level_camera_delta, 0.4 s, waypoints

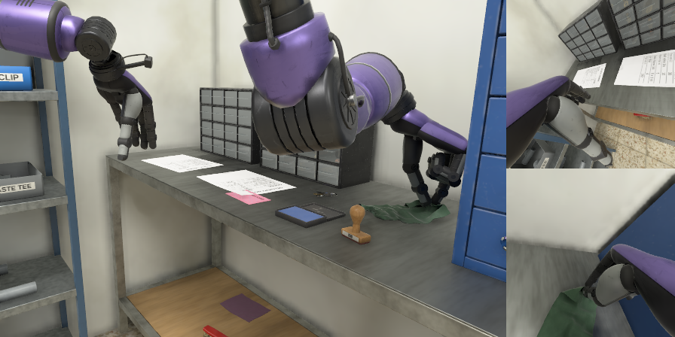R 456 281 944, 6 100 -1, 100 -6 -6, 0, tips 26 70 216, 29 95 218, 12 79 110, -18 75 98, -39 74 89. L -348 197 1160, 0 100 0, -11 0 -99, 168, tips 26 19 216, 37 -182 218, 7 -183 219, -22 -184 213, -49 -181 180. Camera 1207, 0 22 98, 100 -1 0

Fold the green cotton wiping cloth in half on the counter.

R509513500501499505500t502516494i503482493m500500500r500500500l501500500 L500501500500500500500
